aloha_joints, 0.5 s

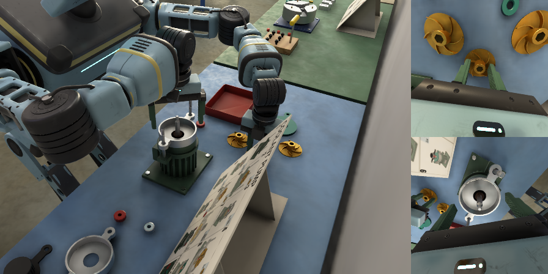R joints 132 19 -86 109 -77 94 140, 414 -25 169, 0 0 -100, -76 -65 0, 110. L joints 121 23 -102 76 95 -80 -36, 594 131 22, -1 0 -100, 100 2 -1, 40. Torso joints 369. Base. Camera 793 -614 707, -34 68 -65, 88 47 3
[2.118, 0.400, -1.773, 1.331, 1.650, -1.395, -0.634, 0.36, 2.301, 0.329, -1.501, 1.895, -1.339, 1.637, 2.443, 1.00, 0.369, 0.000, 0.000, 0.000]

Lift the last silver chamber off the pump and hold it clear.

[2.163, 0.407, -1.736, 1.338, 1.679, -1.459, -0.636, 0.36, 2.254, 0.335, -1.539, 1.920, -1.400, 1.597, 2.453, 1.00, 0.369, 0.000, 0.000, 0.000]
